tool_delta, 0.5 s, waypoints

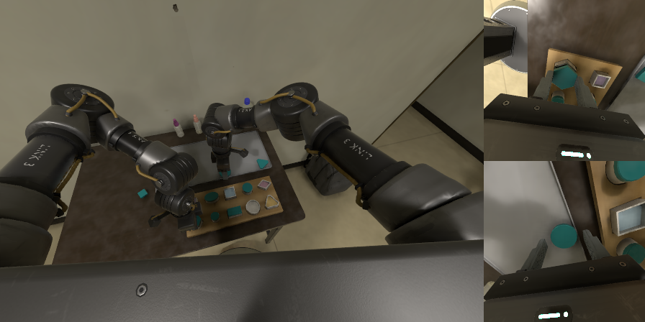R -74 649 392, 0 100 0, 10 0 -100, 70. L -170 626 168, 0 100 0, -26 0 97, 42. Base. Camera 688, 0 83 56, 100 0 0

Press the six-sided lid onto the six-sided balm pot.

R500499507 L501501509500500500492 B500500500
